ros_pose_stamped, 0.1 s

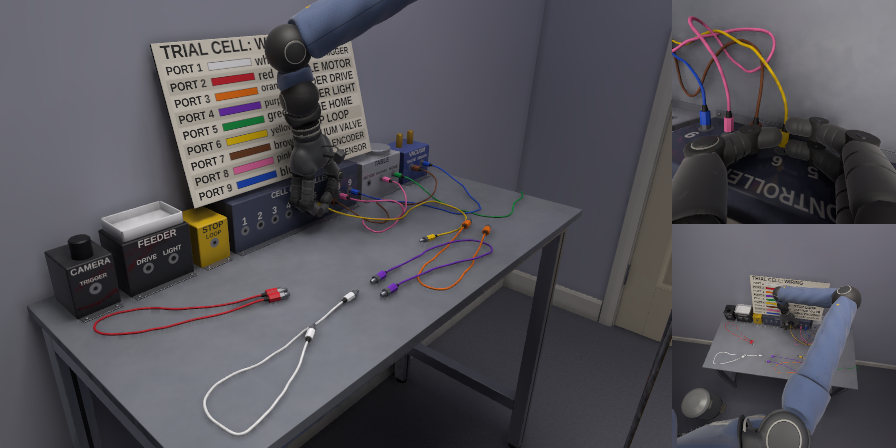R 756 -472 45, -9 -23 -97, 28 93 -25, 3, tips 0 -14 159, 15 11 161, -15 12 161. Camera 329 552 505, 33 -85 -41, -93 -36 0
pose: {position: {x: 0.7559, y: -0.4724, z: 0.0446}, orientation: {x: -0.146, y: -0.981, z: 0.121, w: 0.027}}
gripper: {position: 0.0027}
thumb: {thumb_x: 0.0000, thumb_y: -0.0137, thumb_z: 0.1592}
index: {index_x: 0.0152, index_y: 0.0107, index_z: 0.1607}
middle: {middle_x: -0.0152, middle_y: 0.0124, middle_z: 0.1610}

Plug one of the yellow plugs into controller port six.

pose: {position: {x: 0.7554, y: -0.4719, z: 0.0457}, orientation: {x: -0.147, y: -0.981, z: 0.121, w: 0.027}}
gripper: {position: 0.0020}
thumb: {thumb_x: 0.0000, thumb_y: -0.0167, thumb_z: 0.1582}
index: {index_x: 0.0152, index_y: 0.0157, index_z: 0.1587}
middle: {middle_x: -0.0152, middle_y: 0.0154, middle_z: 0.1590}
